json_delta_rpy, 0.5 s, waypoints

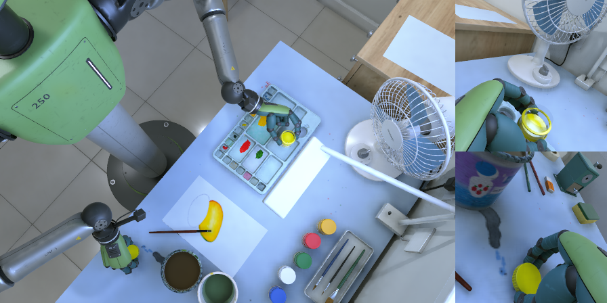R 338 -246 15, 0 0 -100, 80 -60 0, 38, tips 16 19 124, 24 72 125, 6 73 125, -10 43 56, -22 42 51. L 485 324 76, 76 -36 -55, -47 -88 -7, 37, tips 15 -20 124, 23 -71 125, 6 -74 125, -10 -43 56, -22 -42 51. Camera 532 -7 1066, -16 18 -97, 77 64 -1

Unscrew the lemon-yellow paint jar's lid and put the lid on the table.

{"right": {"position": {"x": -0.1, "y": 1.8, "z": 27.1}, "rotation": {"roll": 0.4, "pitch": -0.3, "yaw": -0.5}, "grip": 0.59, "thumb": {"thumb_x": 0.0, "thumb_y": -9.4, "thumb_z": 0.1}, "index": {"index_x": 0.1, "index_y": 11.0, "index_z": 0.1}, "middle": {"middle_x": 0.0, "middle_y": 11.0, "middle_z": 0.0}, "ring": {"ring_x": 0.0, "ring_y": -3.0, "ring_z": 3.0}, "little": {"little_x": 0.0, "little_y": 0.0, "little_z": 3.0}}, "left": {"position": {"x": -0.4, "y": -5.0, "z": -20.1}, "rotation": {"roll": 0.9, "pitch": -1.7, "yaw": -5.9}, "grip": 0.24, "thumb": {"thumb_x": 3.1, "thumb_y": -34.0, "thumb_z": -11.5}, "index": {"index_x": -1.7, "index_y": 16.1, "index_z": -4.9}, "middle": {"middle_x": -0.4, "middle_y": 18.3, "middle_z": -5.9}, "ring": {"ring_x": -0.3, "ring_y": 0.6, "ring_z": 0.2}, "little": {"little_x": 0.7, "little_y": 0.9, "little_z": 0.9}}}
